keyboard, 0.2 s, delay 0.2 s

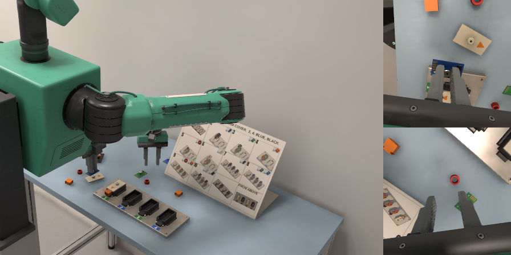R -69 1033 1529, 2 99 -10, -98 0 -20, 34. L -284 1037 1467, 5 100 -4, 59 0 81, 10. Base. Camera 1126, 4 49 87, 100 -8 0

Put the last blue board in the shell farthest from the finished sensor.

R> d25 f4 w46 k1 q12 l1 L> d50 f1 s23 l1 x10
